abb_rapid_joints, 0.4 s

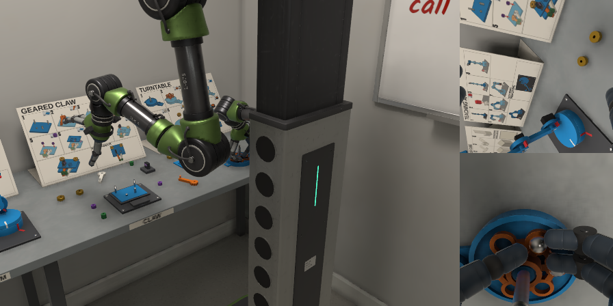R joints -8 -11 100 -40 -95 -82, 383 -250 24, 0 0 -100, 2 100 0, 14, tips 0 -16 130, 12 15 130, -12 15 130. L joints 19 -16 133 1 -100 -4, 464 341 232, 80 21 -56, -54 -14 -83, 126, tips 0 75 145, 12 -74 147, -12 -74 147. Torso joints 686. Base. Camera -733 751 692, 70 -59 -39, -65 -76 -1
T_ROB_R: MoveAbsJ [-7.9,-11.0,99.8,-39.7,-95.0,-81.9], vmax, fine, tool0;
T_ROB_R: g_MoveTo 13.7;
T_ROB_R: Set_thumb [0.0,-15.9,129.7];
T_ROB_R: Set_index [11.5,14.8,130.4];
T_ROB_R: Set_middle [-11.5,15.1,130.5];
T_ROB_L: MoveAbsJ [18.9,-16.1,132.5,1.1,-100.4,-3.8], vmax, fine, tool0;
T_ROB_L: g_MoveTo 126.1;
T_ROB_L: Set_thumb [0.0,75.2,145.4];
T_ROB_L: Set_index [11.5,-74.1,146.5];
T_ROB_L: Set_middle [-11.5,-74.1,146.5];
Set_torso [685.8];
Set_base [0.0,0.0,0.0];

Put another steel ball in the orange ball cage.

T_ROB_R: MoveAbsJ [-8.1,-11.7,107.8,-40.3,-100.8,-86.7], vmax, fine, tool0;
T_ROB_R: g_MoveTo 15.6;
T_ROB_R: Set_thumb [0.0,-16.7,129.6];
T_ROB_R: Set_index [11.5,15.8,130.4];
T_ROB_R: Set_middle [-11.5,16.0,130.6];
Set_base [-0.2,0.0,0.0];
